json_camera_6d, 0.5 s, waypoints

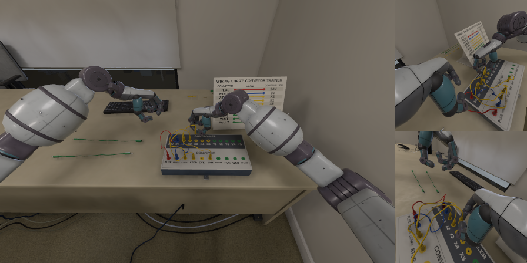R -9 0 718, -29 80 52, -65 -57 51, 0, tips 23 44 133, 27 68 136, 9 56 79. L -191 -62 651, 31 81 50, -57 58 -58, 12, tips 24 -35 133, 26 -81 136, 9 -54 93. Base. Head 0 45. Camera 628, 0 -71 -71
{"right": {"position": [-0.009, 0.000, 0.718], "rotation": [-0.702, 0.190, -0.686, -0.648, -0.569, 0.506], "gripper": 0.000, "thumb": [0.023, 0.044, 0.133], "index": [0.027, 0.068, 0.136], "middle": [0.009, 0.056, 0.079]}, "left": {"position": [-0.191, -0.062, 0.651], "rotation": [0.758, 0.101, -0.644, -0.571, 0.579, -0.581], "gripper": 0.012, "thumb": [0.024, -0.035, 0.133], "index": [0.026, -0.081, 0.136], "middle": [0.009, -0.054, 0.093]}, "base": [0.000, 0.000, 0.000], "head": [-0.001, 0.787]}

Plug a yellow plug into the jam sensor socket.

{"right": {"position": [-0.008, 0.021, 0.740], "rotation": [-0.703, 0.191, -0.685, -0.647, -0.570, 0.506], "gripper": 0.000, "thumb": [0.027, 0.063, 0.123], "index": [0.031, 0.051, 0.124], "middle": [0.009, 0.056, 0.079]}, "left": {"position": [-0.192, -0.062, 0.651], "rotation": [0.758, 0.100, -0.645, -0.571, 0.579, -0.582], "gripper": 0.012, "thumb": [0.024, -0.035, 0.133], "index": [0.026, -0.082, 0.135], "middle": [0.009, -0.054, 0.093]}, "base": [0.000, 0.000, 0.000], "head": [0.000, 0.787]}
